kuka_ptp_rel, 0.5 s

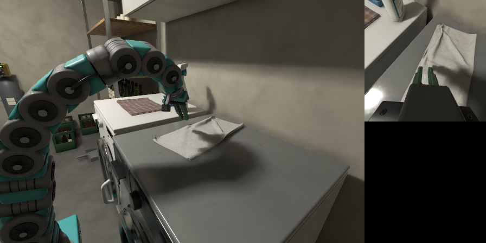R joints 5 4 4 13 12 29 -36, 609 -1 920, 50 27 -82, 50 -87 1, 14. Torso joints 214. Camera 233 -537 1155, 53 77 -37, 83 -56 2

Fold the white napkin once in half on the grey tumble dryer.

PTP_REL {A1 -0.75, A2 -3.09, A3 3.22, A4 2.51, A5 -3.68, A6 2.56, A7 -14.10}
GRIP(10.0)
